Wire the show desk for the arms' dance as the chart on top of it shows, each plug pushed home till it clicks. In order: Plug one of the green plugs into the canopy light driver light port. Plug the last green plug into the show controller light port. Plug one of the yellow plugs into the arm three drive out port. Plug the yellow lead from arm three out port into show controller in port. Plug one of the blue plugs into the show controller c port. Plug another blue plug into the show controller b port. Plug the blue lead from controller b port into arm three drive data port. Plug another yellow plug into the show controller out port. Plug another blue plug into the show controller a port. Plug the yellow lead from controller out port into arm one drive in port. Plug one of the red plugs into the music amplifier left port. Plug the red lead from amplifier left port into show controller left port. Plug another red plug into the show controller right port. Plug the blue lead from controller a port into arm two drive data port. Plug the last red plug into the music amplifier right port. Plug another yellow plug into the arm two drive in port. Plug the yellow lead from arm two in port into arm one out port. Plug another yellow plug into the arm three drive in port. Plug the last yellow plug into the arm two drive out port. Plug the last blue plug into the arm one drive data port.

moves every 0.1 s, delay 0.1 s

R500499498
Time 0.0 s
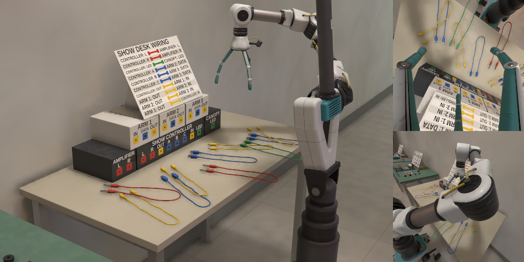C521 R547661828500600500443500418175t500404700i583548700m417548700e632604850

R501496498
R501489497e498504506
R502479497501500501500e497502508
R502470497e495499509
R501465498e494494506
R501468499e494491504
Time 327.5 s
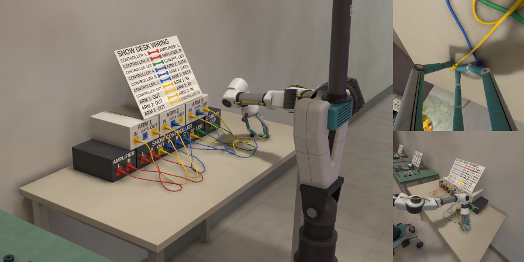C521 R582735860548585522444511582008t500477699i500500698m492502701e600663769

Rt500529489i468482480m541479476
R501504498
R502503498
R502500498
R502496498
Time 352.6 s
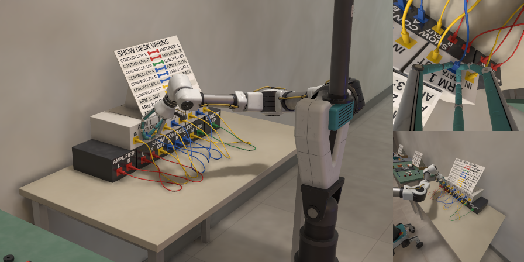C521 R451702769451581531447500415006t500479697i505501699m498501700e575662759

R502499498
R502499498
hold
hold
hold
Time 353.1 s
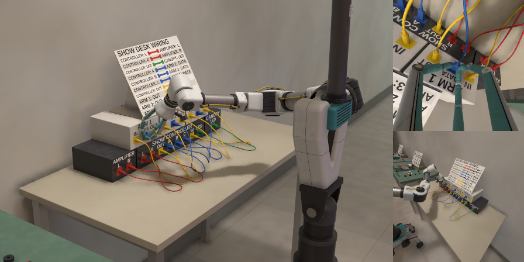C521 R451702768450581531447500415006t500479697i503501698m497501700e576662759

Rt500488500i502502501m497502500
Rt500489500
Rt500488500
Rt500492500m499501499
Rt500498500
Rt500502500m499500499
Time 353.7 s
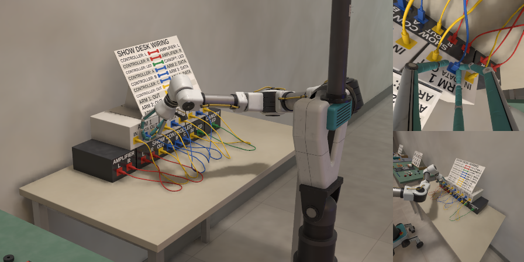C521 R452702768450581531447500415020t500464697i506504700m495504699e576662759

Rm498499499
Rt500502500m498499500
Rm498498501
Rm498498502
Rm498498502
Rm498497502
Rm499497501
Rm499498500
R503497497m499498498
R508492492m498499497
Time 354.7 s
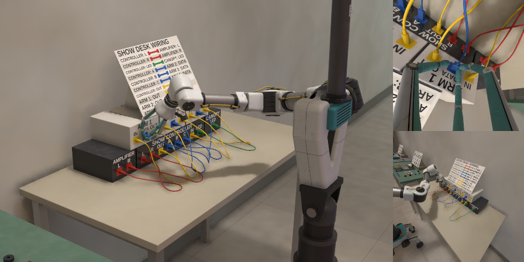C521 R452702768450581531447500415018t500467697i506504700m494503701e576662759

R515483486m498500497
R521474480m500500498
R525467477t500500501m501501501
R526464477t500499502
R522469482t500498501m502500501
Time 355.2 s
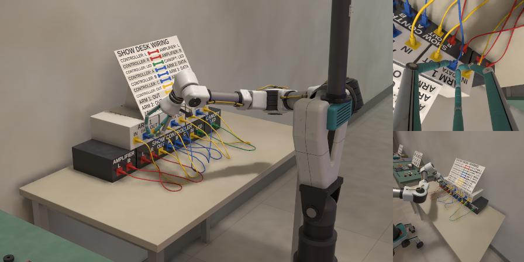C521 R457695763450581531447500415019t500467698i506504699m493503698e579661762

R514479488t500498501
hold
hold
hold
R512497500499502499500t500511500i515509500m485509500e509497505
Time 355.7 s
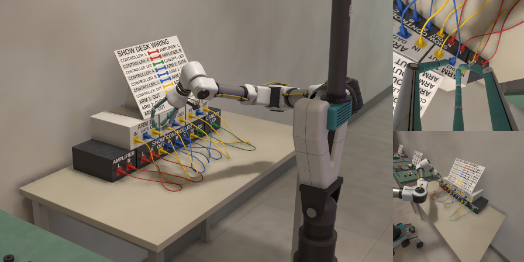C521 R463688759450581531447500415020t500465699i506503700m494503699e581659763

R524496502499505499500t500506500i520511500m480512500
R537494505498508499500t500497500i521512500m479512500
R543493505498510498500t500487500i517510500m483510500
R547493506498512498500t500484500i515509500m485509500
R547492506498514497500t500483500i515509500m485509500
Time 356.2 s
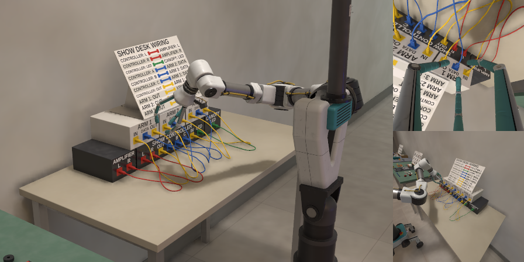C521 R473686761453582533441499419057t500464700i530517700m470517699e587658766

R548492506497515497500t500484500i515508500m485509500
R548492506497515497500t500484500i515508500m485508500
R548492506497515497500t500484500i515508500m486508500e525492509
R547492506498514497500t500484500i514509500m486508500e528481512
R544492506498513497500t500484500i514509500m486509500e530470514
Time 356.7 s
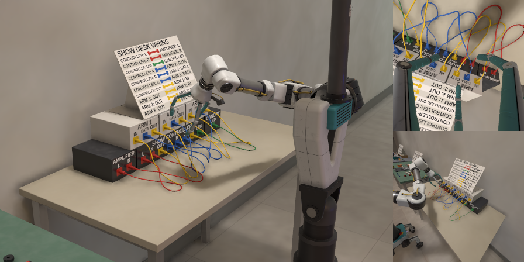C521 R495684765464585539425499434120t500433700i558533700m443533700e599656771

R541493505498511497500t500484500i514508500m485509500e533466514
R534494504498509498500t500484500i514508500m485508500e529469511
R527495503498506498500t500484500i514508500m486508500e523478507
R516497501e515488504
R508498500m497502500
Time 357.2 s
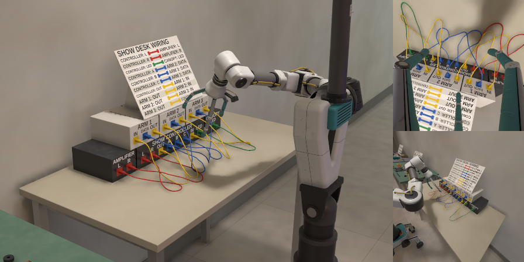C521 R510682768472586541417499444172t500407700i580546700m420546700e608646775

hold
hold
hold
hold
hold
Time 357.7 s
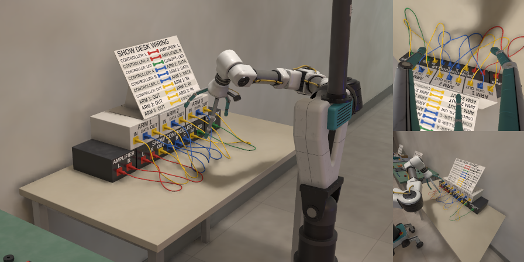C521 R512682768473587541416500445175t500403700i584548700m417548700e610645775

hold
hold
hold
hold
hold
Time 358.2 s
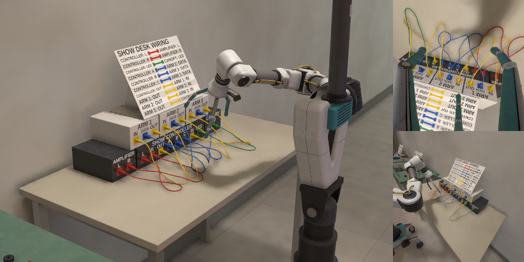C521 R512682768473587541416500445175t500403700i584548700m417548700e610645775

done
